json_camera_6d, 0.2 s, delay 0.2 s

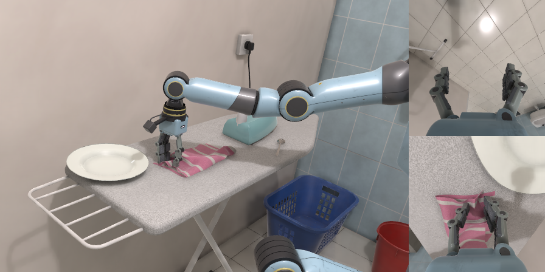R -100 75 1168, -11 92 38, -80 -31 52, 31. L 88 411 730, -12 91 39, 7 40 -91, 104. Camera 1426, 12 -91 -39
{"right": {"position": [-0.100, 0.075, 1.168], "rotation": [-0.593, 0.245, -0.767, -0.797, -0.313, 0.516], "gripper": 0.031}, "left": {"position": [0.088, 0.411, 0.730], "rotation": [0.990, 0.086, 0.111, 0.068, 0.400, -0.914], "gripper": 0.104}}

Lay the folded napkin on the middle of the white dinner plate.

{"right": {"position": [-0.109, 0.071, 1.176], "rotation": [-0.593, 0.247, -0.766, -0.797, -0.313, 0.516], "gripper": 0.046}, "left": {"position": [0.088, 0.411, 0.730], "rotation": [0.990, 0.086, 0.111, 0.068, 0.399, -0.914], "gripper": 0.104}}
